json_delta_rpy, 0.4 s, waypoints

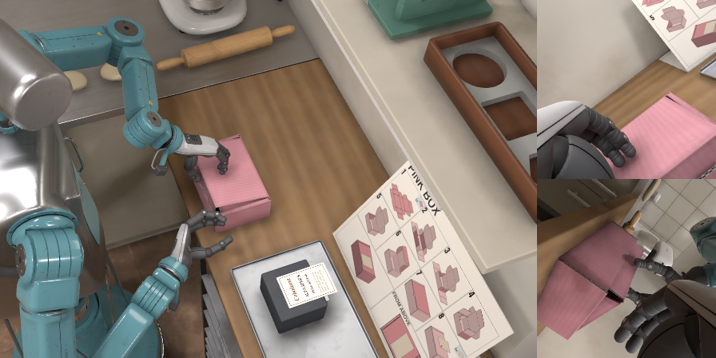R 394 -164 1027, 100 1 -10, 0 100 10, 29, tips 15 25 124, 22 69 125, 4 69 125. L 419 1 1016, 13 -14 -98, -99 1 -13, 45, tips 15 -17 125, 21 -77 126, 4 -78 126. Base. Camera 133 -862 2353, 26 50 -83, 92 -38 6

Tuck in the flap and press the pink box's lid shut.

{"right": {"position": {"x": 0.0, "y": -0.1, "z": -0.1}, "grip": 0.31, "thumb": {"thumb_x": 0.0, "thumb_y": -0.1, "thumb_z": 0.4}, "index": {"index_x": -0.1, "index_y": 0.8, "index_z": 0.0}, "middle": {"middle_x": 0.1, "middle_y": 0.3, "middle_z": 0.2}}, "left": {"position": {"x": -0.3, "y": -0.1, "z": -5.9}, "rotation": {"roll": -0.1, "pitch": 12.8, "yaw": 0.0}, "grip": 0.46, "thumb": {"thumb_x": 0.0, "thumb_y": -0.2, "thumb_z": 0.0}, "index": {"index_x": 0.1, "index_y": 0.1, "index_z": 0.0}, "middle": {"middle_x": 0.0, "middle_y": 3.4, "middle_z": -0.3}}}
